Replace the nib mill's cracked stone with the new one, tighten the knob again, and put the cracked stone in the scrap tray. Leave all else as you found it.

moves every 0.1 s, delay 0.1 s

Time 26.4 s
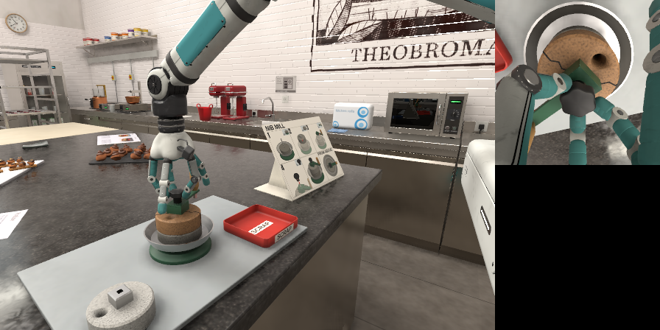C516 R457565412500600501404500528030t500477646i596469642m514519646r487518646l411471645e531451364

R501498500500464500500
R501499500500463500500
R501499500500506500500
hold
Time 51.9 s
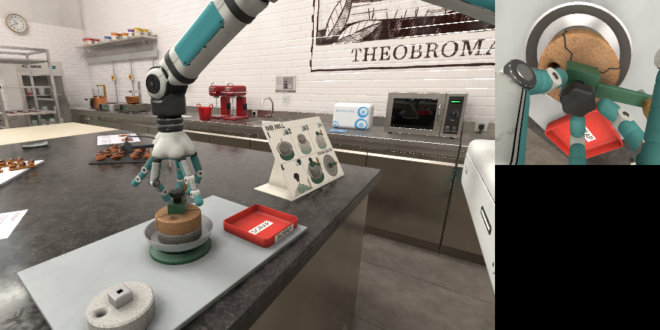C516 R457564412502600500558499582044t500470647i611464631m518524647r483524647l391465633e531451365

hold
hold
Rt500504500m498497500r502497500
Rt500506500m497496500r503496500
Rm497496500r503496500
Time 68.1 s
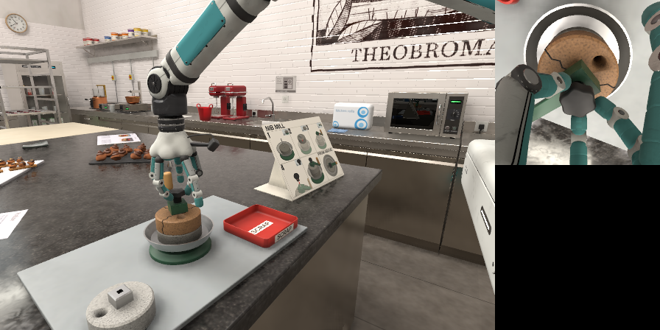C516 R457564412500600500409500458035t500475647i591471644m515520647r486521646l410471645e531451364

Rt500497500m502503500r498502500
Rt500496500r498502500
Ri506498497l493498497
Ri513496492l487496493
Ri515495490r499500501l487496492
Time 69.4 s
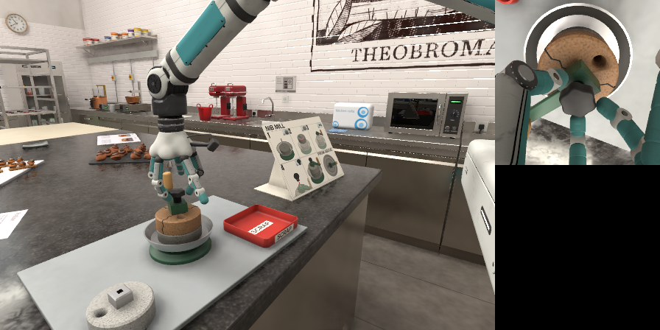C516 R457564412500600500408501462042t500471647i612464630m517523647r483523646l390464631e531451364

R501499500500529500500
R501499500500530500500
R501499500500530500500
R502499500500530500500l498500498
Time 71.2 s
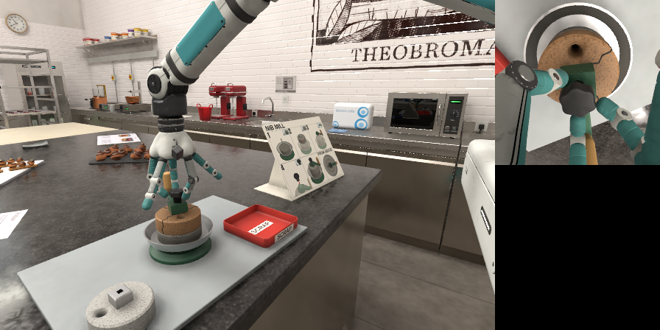C516 R457565412501600500418500557038t500474647i612464630m516522647r484523646l387463629e531451365

Rt500504500m497496500r503496500
Rt500499500m500501500r503496500
R501499500
Rt500505498m497496498r501498499l501500501
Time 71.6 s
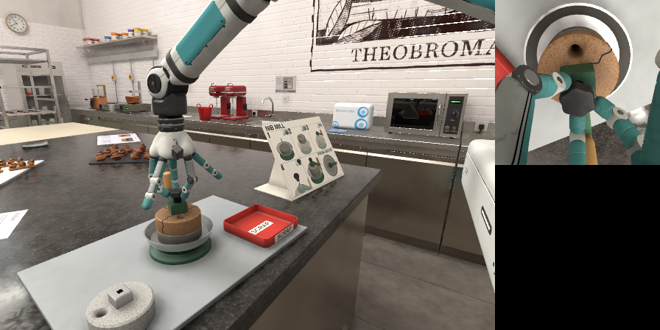C516 R457564412501600500418500557033t500475647i612464630m515520647r486519647l387463629e531451365

Rt500508498i498500502m496495498r502498498l504501503
Rt500506498i496501503m497496498r501499498l505502505
Ri496501504l505502504
Rt500505497i496501503m497496498r502497498l506502505
Rt500506497i494502505m497495498l504501503
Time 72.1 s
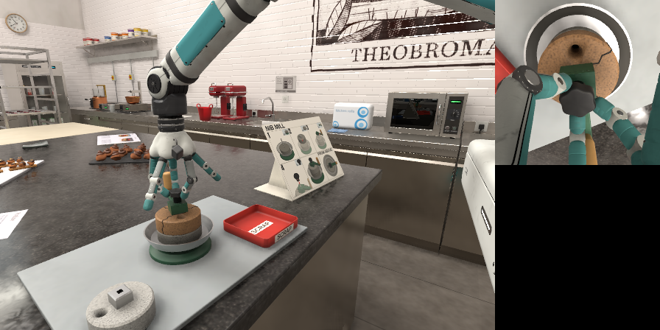C516 R457564412501600500418501557032t500477647i607465634m514520647r486519646l394466636e531451365

Rt500506498l501500501
Ri495502504
Ri498501501
Rl499500499
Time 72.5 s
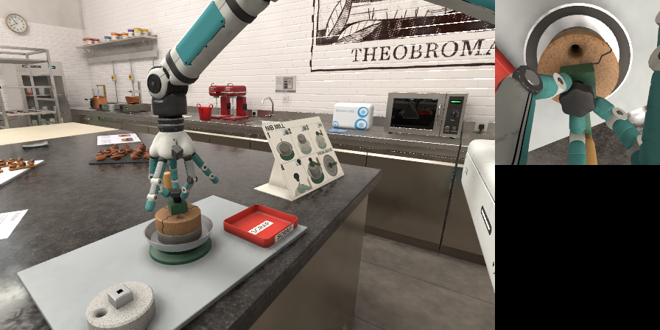C516 R457564412501600500418501557031t500477647i601467639m514520647r486519646l396466637e531451365

Ri499500501
Ri496501502
Ri497501502l503501502
Ri499500500
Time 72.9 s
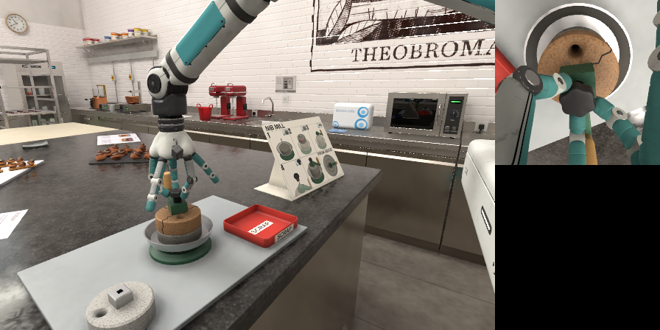C516 R457564412501600500418501557031t500477647i598468640m514520647r486519646l397467637e531451365

Ri498501501l504501503
hold
R501499500500496500500
R502499500500491500500i498500501l500500499
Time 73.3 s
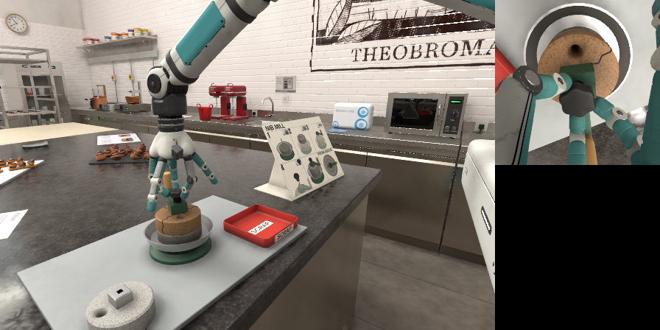C516 R457564412501600500417501555031t500477647i597469641m513520647r486519646l400468640e531451365

R502499500500490500500
R502499500500490501500r503497499l500500499
R501499500500489501500l503501502
R501499500500489500500
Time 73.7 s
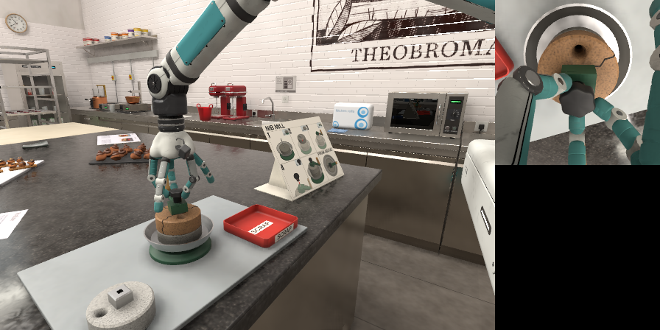C516 R457564412500600500409500541031t500477647i596468642m513520647r485519646l401468640e532451365

R501499500500489500500
R501499500500490500500
R502499500500490500500
R502499500500489500500
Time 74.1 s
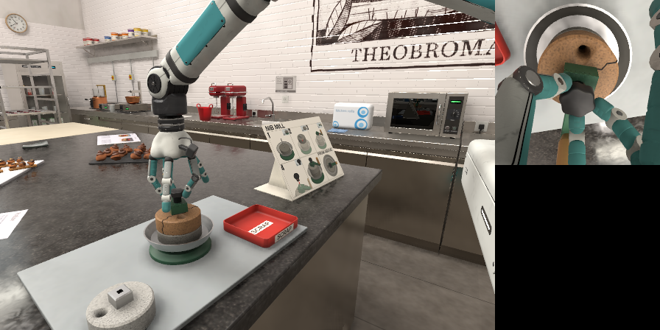C516 R457564412501600500403501526031t500477647i596468642m513520647r485519647l404469642e531451365

R501499500500489500500
R501499500500490500500i501500500m499494498r504498498
R502499500500490500500
R502499500500489500500
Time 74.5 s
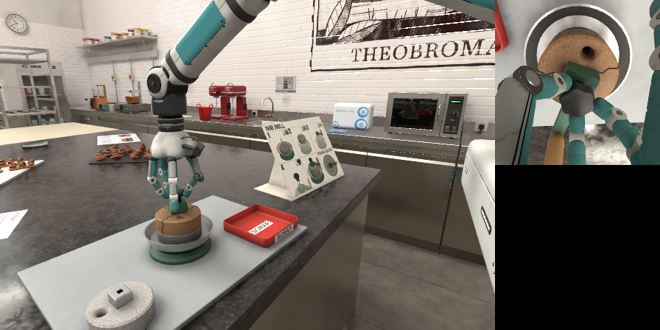C516 R457564412501600500401501510031t500477647i597468641m513520647r486519646l404469642e531451364

R501499500500489500500
R501499500500490501500
R502499500500490501500
R502499500500489500500
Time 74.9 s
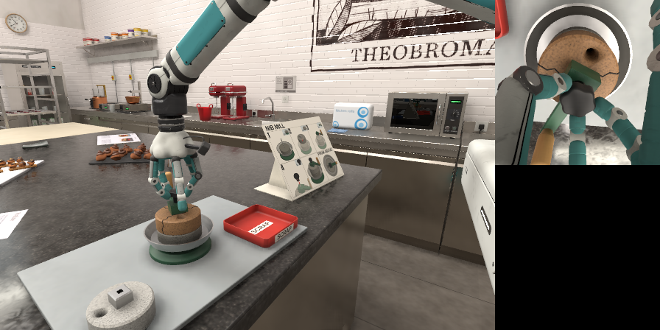C516 R457564412500600500400500494031t500477647i597468642m514520647r486519646l404469642e532451364

R501499500500489500500
R501499500500490500500
R502499500500490500500
R501499500500489500500
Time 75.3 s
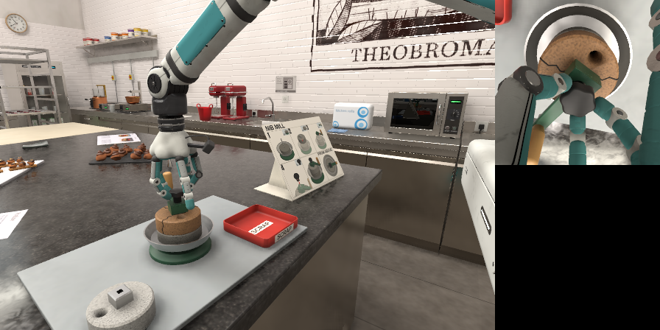C516 R457564412500600500403500478031t500477647i597468642m514520647r486519646l404469642e531451364

R501499500500489500500
R502499500500491500500
R502499500500494500500
hold
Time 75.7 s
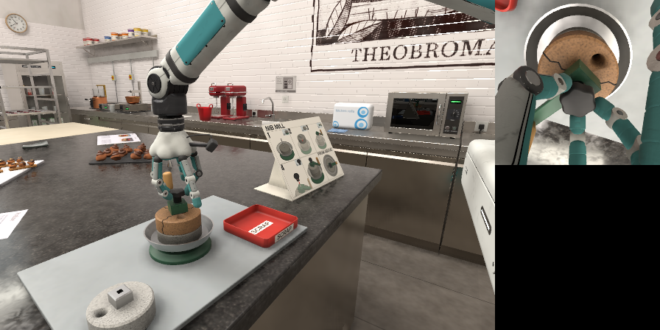C516 R457564412501600500406501465031t500477647i597468642m514520647r486519646l404469642e531451364

hold
R502499500500498501500
R501499500500485501500
R501499500500470500500t500505498i501500499r502496499
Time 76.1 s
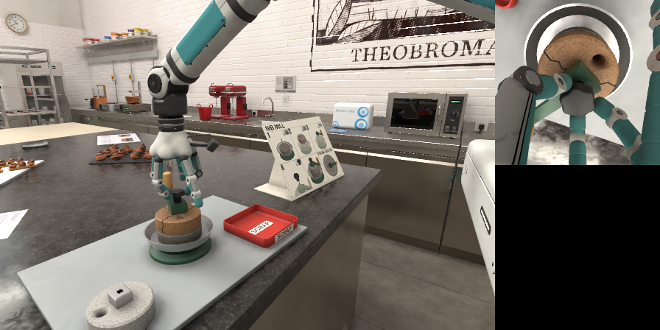C516 R457564412500600500411500455031t500477647i597468642m514520647r486519646l404469642e532451364

R501499500500464500500
R502499500500464500500t500506497i499500500m497493497r503496498l501500500
R501499500500463500500i497501502r504495497l502503501
R501499500500506500500t500507497i495502503l503504502
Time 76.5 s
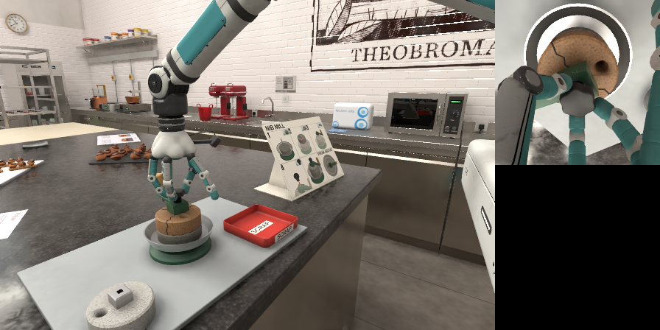C516 R457564412500600500447500415031t500477647i596469642m513520647r485519647l406466642e532451364

Ri495502503l504504503
Rm496493497l504502502
Ri497501501
hold
Rt500505498m497495498r502496498
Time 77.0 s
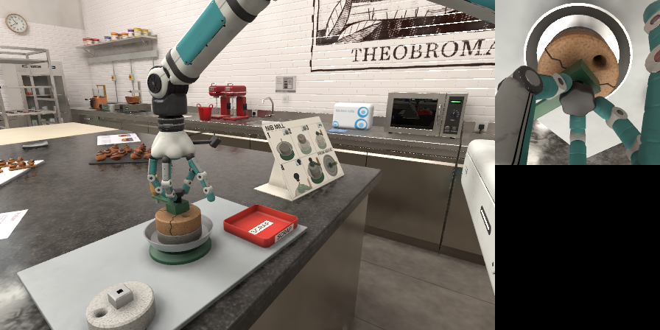C516 R457564412500600500432500427033t500476647i591471644m514520647r486520646l410470644e532451364

Rt500502499i501500500m499498499r501499499
Rt500499500m500501500r500501500l499500500
hold
Rt500499500m501501500r499501500
Rt500499500
Rt500497500m502502500r498502500
Rt500495500i507497496m503503500r497503500l493498496
Rt500496499i513496492l487496492
Ri516495489m501501499r499501500l487496492
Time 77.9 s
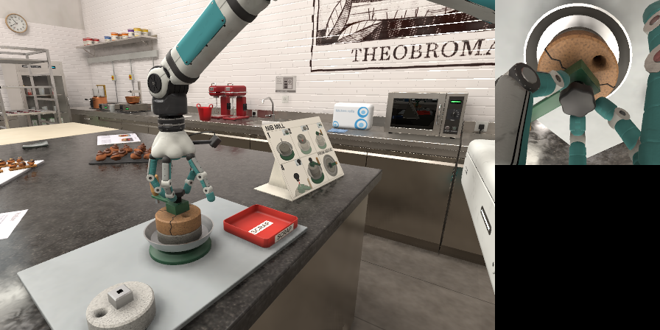C516 R457564412500600500432500427040t500472647i594469643m517523647r484523646l406469643e532451364

Ri512496491l487496491
Ri510497492l490497492
Ri506498495l492497494
Ri504498496
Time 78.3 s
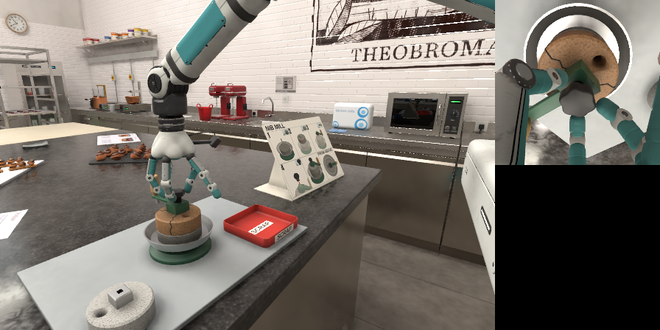C516 R457564412500600500432500427042t500470646i610465632m517523646r483523646l391465632e532451364

Ri502499498l498499498
hold
R501499500500502500500l498500498
R501499500500513500500l497499497
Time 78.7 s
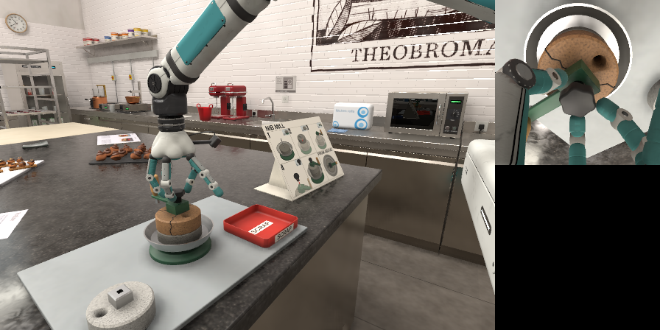C516 R457564412500600500431500427042t500470646i613463629m517523646r483523646l390464631e532451364

R502499500500524500500
R502499500500529500500
R501499500500530500500
R501499500500530500500
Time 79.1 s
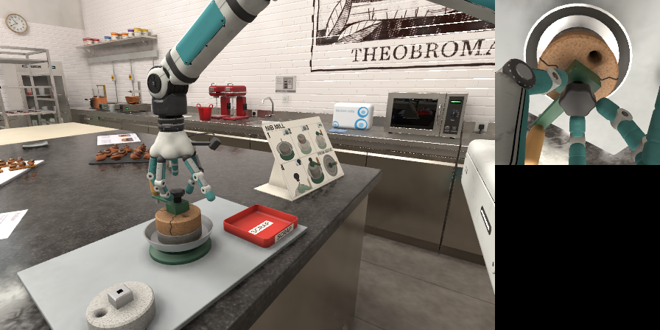C516 R457564412500600500410501456042t500470646i613463629m517523646r483523646l389464630e531451364

R502499500500530500500
R502499501500530501500
R501499501500530501500
R501499500500528500500
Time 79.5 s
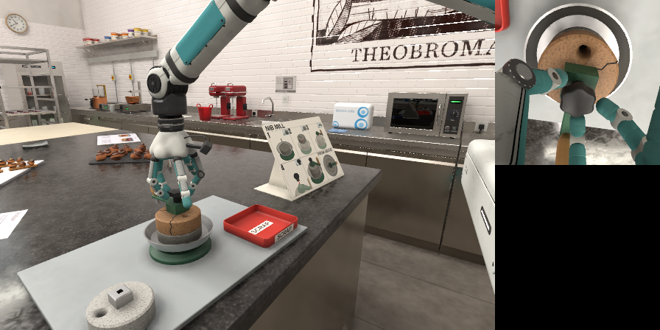C516 R457564412500600500400500502042t500470646i613463629m517523646r483523646l388464630e532451365

R502499500500517500500
R502499500
hold
R501499500500500500500
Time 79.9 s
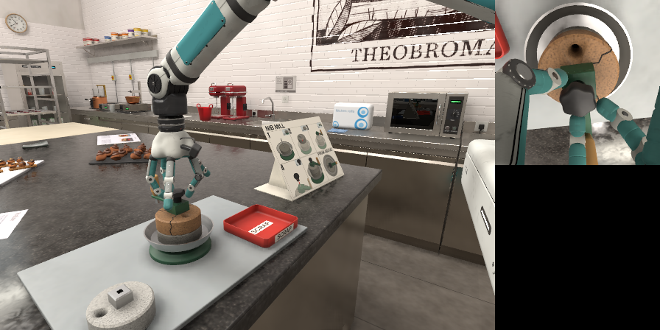C516 R457564412500600500403500522042t500470646i613463629m517523646r483523646l388464630e532451364

hold
R502499500
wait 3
Rt500503500m498498500r502498500l499500499
Rt500504500m497497500r503496500
Rt500504500
